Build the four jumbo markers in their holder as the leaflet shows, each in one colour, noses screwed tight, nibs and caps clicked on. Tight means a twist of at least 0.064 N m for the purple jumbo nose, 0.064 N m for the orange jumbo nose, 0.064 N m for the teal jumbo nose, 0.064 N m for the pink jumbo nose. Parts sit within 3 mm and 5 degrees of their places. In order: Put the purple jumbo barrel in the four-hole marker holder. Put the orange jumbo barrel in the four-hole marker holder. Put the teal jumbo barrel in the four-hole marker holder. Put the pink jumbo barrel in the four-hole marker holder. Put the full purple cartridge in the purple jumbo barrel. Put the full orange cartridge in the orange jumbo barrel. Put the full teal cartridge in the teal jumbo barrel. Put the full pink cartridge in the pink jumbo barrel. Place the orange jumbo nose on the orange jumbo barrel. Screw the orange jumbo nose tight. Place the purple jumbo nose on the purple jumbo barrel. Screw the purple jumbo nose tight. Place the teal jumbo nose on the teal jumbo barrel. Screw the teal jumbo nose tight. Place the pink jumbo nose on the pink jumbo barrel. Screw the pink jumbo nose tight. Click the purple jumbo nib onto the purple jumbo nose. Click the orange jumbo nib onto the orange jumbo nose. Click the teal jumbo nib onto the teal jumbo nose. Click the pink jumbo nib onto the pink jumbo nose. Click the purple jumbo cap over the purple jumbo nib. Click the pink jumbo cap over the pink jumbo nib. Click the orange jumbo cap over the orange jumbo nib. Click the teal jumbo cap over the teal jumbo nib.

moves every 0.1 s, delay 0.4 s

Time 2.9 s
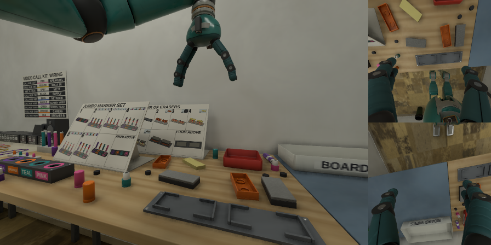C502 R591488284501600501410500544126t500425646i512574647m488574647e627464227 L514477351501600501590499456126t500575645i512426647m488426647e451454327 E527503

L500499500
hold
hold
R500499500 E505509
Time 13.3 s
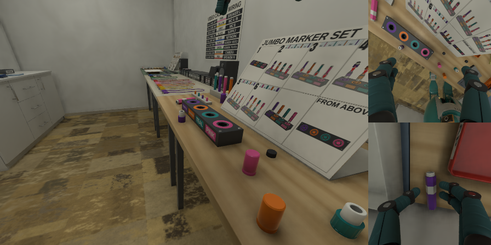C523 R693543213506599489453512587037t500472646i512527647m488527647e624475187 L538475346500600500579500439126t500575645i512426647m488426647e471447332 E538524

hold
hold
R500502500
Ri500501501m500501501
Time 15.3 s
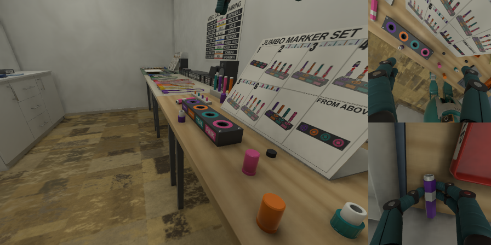C523 R693546213506599489453512587019t500482645i512518646m488518646e623477187 L538475346500600500579500439126t500575645i512426647m488426647e470447332 E538524

R459469497
R455473498500499501500
R453475499500499501500
R452478500500499501500
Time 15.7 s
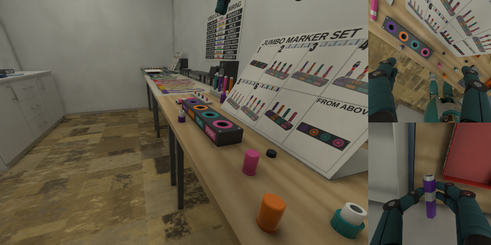C523 R685529213506599489452512587019t500482645i512518646m488517646e623467175 L538475346500600500579500439126t500575645i512426647m488426647e470447332 E538524

R450481501500499502500
R449482503501498502500
R450482506
R452481509500499501500
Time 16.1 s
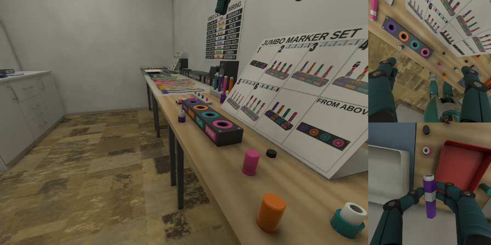C523 R666517212507599489451513586019t500482645i512517646m488517646e619456159 L538475346500600500579500439126t500575645i512426647m488426647e471447332 E538524

R453481513500499501500
R459483515500499501500
R472486514
R485490511
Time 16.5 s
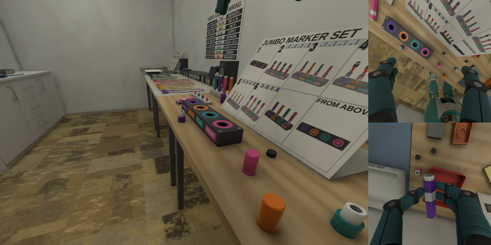C523 R644509213506599490449512585019t500482645i512517646m488517646e614448150 L538475346500600500579500439126t500575645i512426647m488426647e471447332 E538524

R494494506500499501500
R498497502
R499498501500500501500
hold
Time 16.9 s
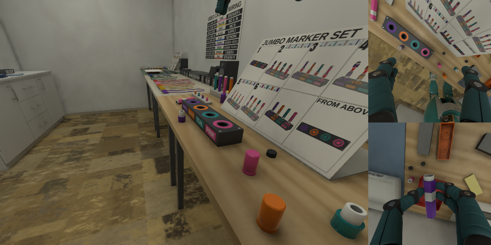C523 R628502218507599490447512584019t500482645i512517646m488517646e613446150 L538475346500600500579500439126t500575645i512426647m488426647e471447332 E538524

hold
hold
hold
B501502500
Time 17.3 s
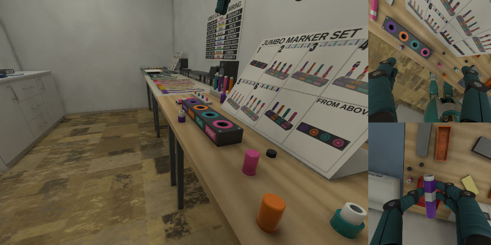C523 R627501219506599489447512584019t500482645i512517646m488517646e614447152 L538475346500600500579500439126t500575645i512426647m488426647e471447332 E538524

B501505500
B502509500
B503512500
B504514501
B505516501
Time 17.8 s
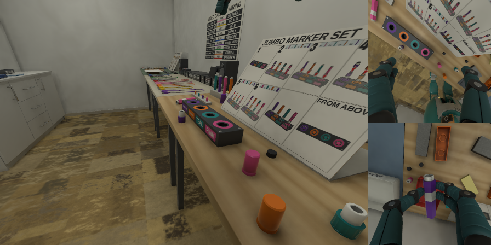C523 R627501220505599490447512584019t500482645i512517646m488517646e614447152 L538475346500600500579500439126t500575645i512426647m488426647e471447332 E538524

B506519501
B507522501
B507524501
B508526501
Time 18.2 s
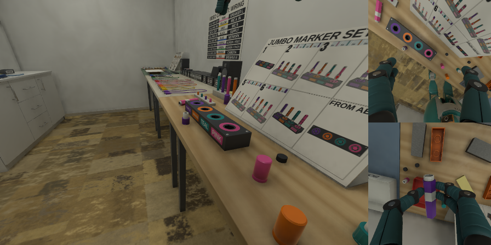C523 R627501220505599490447512584019t500482645i512517646m488517646e615447151 L538475346500600500579500439126t500575645i512426647m488426647e471447331 E538524

B509529501
B509531501
R500500501 B509532501
B510533501
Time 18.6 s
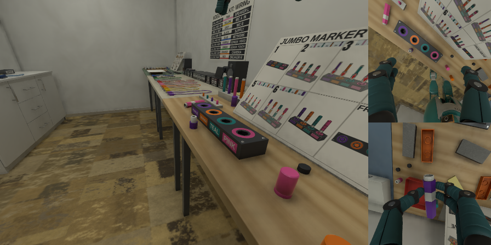C523 R627501219505599490447512584019t500482645i512517646m488517646e615447150 L538475346500600500579500439126t500575645i512426647m488426647e471447331 E538524

B510535501
B511537501
B511538501
B511538501
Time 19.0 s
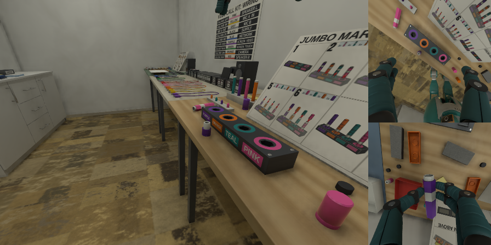C523 R627501219505599490447512584019t500482645i512517646m488517646e615447150 L538475346500600500579500439126t500575645i512426647m488426647e472447330 E538524

B511538502
B512539502
B512539501
B512539501
